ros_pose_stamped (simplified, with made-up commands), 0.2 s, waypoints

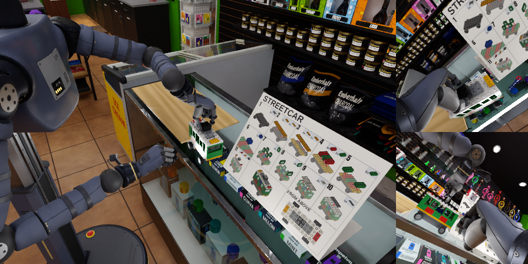R 454 -49 74, 79 37 -50, 45 21 87, 0, tips 21 44 80, 17 46 124, 6 43 74, -10 40 66, -22 39 60. L 558 68 126, 1 0 -100, -92 -40 -1, 13, tips 16 -28 124, 15 -68 125, 6 -45 63, -10 -43 56, -22 -42 51. Base. Camera 511 -748 674, 2 82 -58, 100 -3 0
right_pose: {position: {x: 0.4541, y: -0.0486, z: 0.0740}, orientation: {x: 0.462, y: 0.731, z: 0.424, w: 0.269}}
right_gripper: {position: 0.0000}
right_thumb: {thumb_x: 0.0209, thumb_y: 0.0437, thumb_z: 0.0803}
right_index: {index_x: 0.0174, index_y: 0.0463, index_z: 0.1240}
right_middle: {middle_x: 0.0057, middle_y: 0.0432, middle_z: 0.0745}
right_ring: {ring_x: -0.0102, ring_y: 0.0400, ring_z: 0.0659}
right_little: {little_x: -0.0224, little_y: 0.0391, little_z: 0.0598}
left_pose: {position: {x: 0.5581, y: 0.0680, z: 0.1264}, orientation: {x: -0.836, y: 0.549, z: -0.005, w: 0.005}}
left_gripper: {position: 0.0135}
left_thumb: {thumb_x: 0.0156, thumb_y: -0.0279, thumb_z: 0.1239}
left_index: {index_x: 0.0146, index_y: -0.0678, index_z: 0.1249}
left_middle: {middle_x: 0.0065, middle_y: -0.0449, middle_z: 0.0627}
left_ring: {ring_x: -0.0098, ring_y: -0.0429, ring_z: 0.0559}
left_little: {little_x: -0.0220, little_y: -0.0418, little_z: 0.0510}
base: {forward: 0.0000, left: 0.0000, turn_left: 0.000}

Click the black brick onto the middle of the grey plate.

right_pose: {position: {x: 0.4552, y: -0.0482, z: 0.0734}, orientation: {x: 0.463, y: 0.731, z: 0.424, w: 0.269}}
right_thumb: {thumb_x: 0.0211, thumb_y: 0.0447, thumb_z: 0.0799}
right_index: {index_x: 0.0169, index_y: 0.0475, index_z: 0.1248}
right_middle: {middle_x: 0.0057, middle_y: 0.0432, middle_z: 0.0744}
right_ring: {ring_x: -0.0102, ring_y: 0.0401, ring_z: 0.0656}
right_little: {little_x: -0.0223, little_y: 0.0391, little_z: 0.0598}
left_pose: {position: {x: 0.5581, y: 0.0688, z: 0.1158}, orientation: {x: -0.836, y: 0.549, z: -0.001, w: 0.003}}
left_gripper: {position: 0.0003}
left_thumb: {thumb_x: 0.0185, thumb_y: -0.0570, thumb_z: 0.1130}
left_index: {index_x: 0.0195, index_y: -0.0389, index_z: 0.1141}
left_middle: {middle_x: 0.0065, middle_y: -0.0441, middle_z: 0.0633}
left_ring: {ring_x: -0.0104, ring_y: -0.0427, ring_z: 0.0558}
left_little: {little_x: -0.0214, little_y: -0.0418, little_z: 0.0510}
base: {forward: 0.0001, left: 0.0000, turn_left: 0.000}
